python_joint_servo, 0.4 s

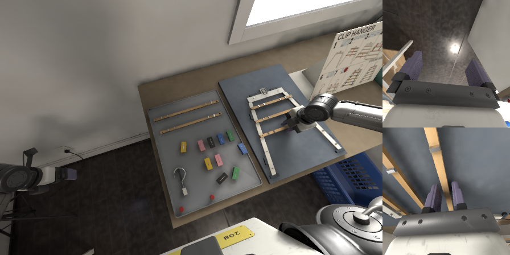R joints 29 96 -63 117 78 -57 -65, 305 -515 39, 0 1 -100, -100 -2 0, 26. L joints 3 68 -11 112 67 -91 24, 386 472 51, 0 0 -100, 0 -100 0, 94. Torso joints 357. Base. Head -18 69. Camera 213 -17 641, 35 -11 -93, -31 -95 0
right.servo_j([0.503, 1.671, -1.097, 2.047, 1.365, -1.003, -1.130])
right.gripper.move(0.026)
left.servo_j([0.047, 1.186, -0.193, 1.951, 1.162, -1.588, 0.424])
left.gripper.move(0.094)
torso.move(0.357)
base.move(0.000, 0.000, 0.000)
head.move(-0.314, 1.198)

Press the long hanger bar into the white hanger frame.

right.servo_j([0.544, 1.664, -1.139, 2.043, 1.358, -1.005, -1.130])
left.servo_j([0.047, 1.182, -0.197, 1.947, 1.157, -1.584, 0.422])
torso.move(0.369)
